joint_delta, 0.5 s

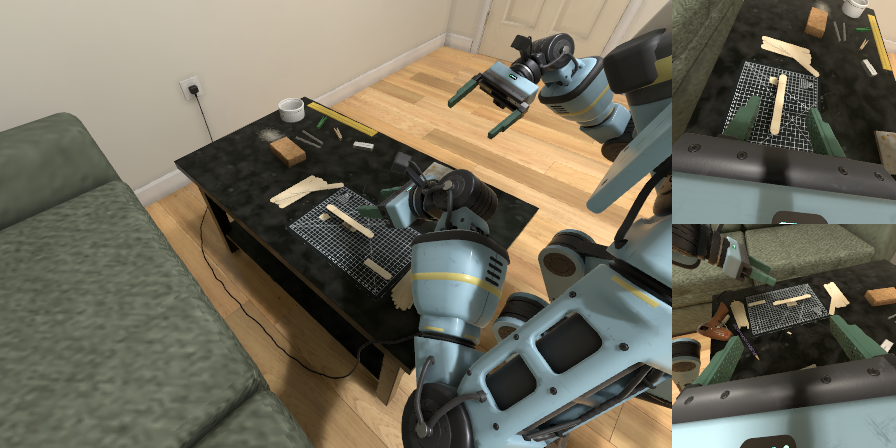R joints 51 24 -12 130 -108 76 -44, 470 -83 221, 25 87 -43, 97 -19 17, 110. L joints 50 40 -42 138 -7 -80 -125, 505 199 137, 81 -1 -59, -2 -100 0, 60. Torso joints 154. Camera 219 583 607, 48 -46 -75, -71 -70 -3

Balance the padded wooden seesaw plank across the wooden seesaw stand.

L502502502524504476497500
